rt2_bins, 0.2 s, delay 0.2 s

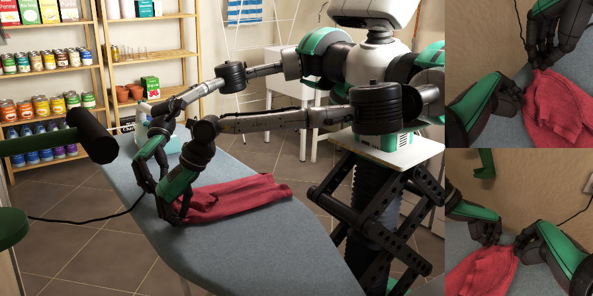R 673 -70 932, -7 61 -79, 98 19 5, 0, tips 16 43 122, 22 57 125, 5 55 125, -12 51 122, -28 53 109. L 663 21 901, -21 -2 -98, -95 26 20, 0, tips 16 -44 121, 20 -58 125, 4 -55 123, -12 -53 122, -28 -55 109. Base. Camera 963 750 1388, -45 -80 -38, -87 50 -2

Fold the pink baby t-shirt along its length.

0 128 128 128 121 132 131 255 128 128 128 128 128 128 128 128 128 128 128 128 128 128 128 128 129 131 123 127 130 255 128 127 127 128 128 128 128 129 128 128 129 128 128 129 128 128 128 128
